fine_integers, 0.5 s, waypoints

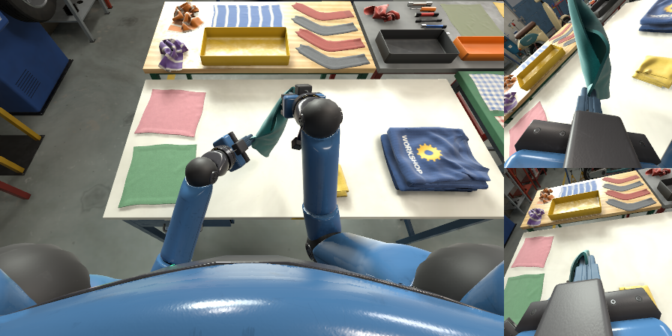R 566 -114 1195, 82 7 -57, 8 -100 -1, 3. L 506 10 1079, 74 -49 -46, -67 -52 -53, 3. Base. Head 0 62. Camera 95 0 1662, 47 0 -88, 0 -100 0
56611,-11395,119453,-27430,-1100,-14302,298,50634,977,107871,-21729,15213,-16201,286,0,0,0,-3,10784

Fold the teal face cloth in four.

54761,-11932,118016,-26261,3705,-12654,0,49753,4498,109870,-20466,16288,-14032,0,1,-7,-1,-3,10780
